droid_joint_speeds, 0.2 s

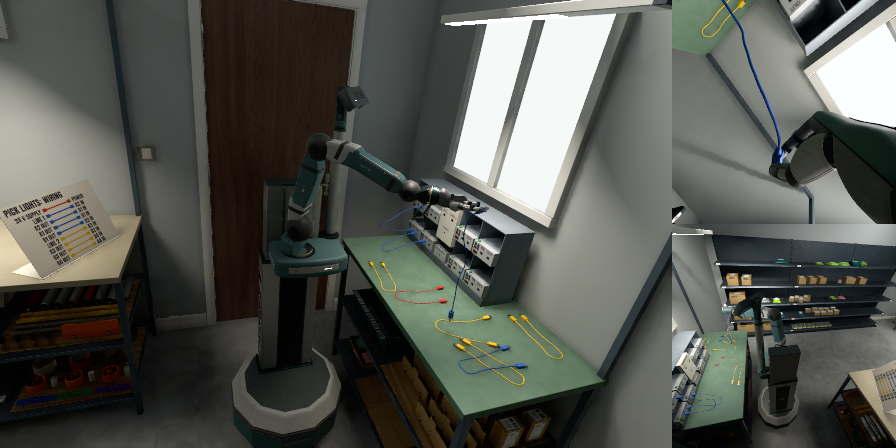R joints -51 4 108 -24 -102, 488 473 521, 96 25 15, -23 96 -14, 2, tips 16 36 124, 16 61 126, 7 45 63. Torso joints 637. Base. Camera 1362 -335 918, -85 32 -41, 31 95 10

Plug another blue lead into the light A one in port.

[0.00, -0.03, -0.06, 0.08, -0.03, 1.00, -0.004, -0.038, 0.019, -0.007, 0.034, 0.017, 0.000, 0.000, 0.000, 0.000, 0.000, 0.000, 0.00]
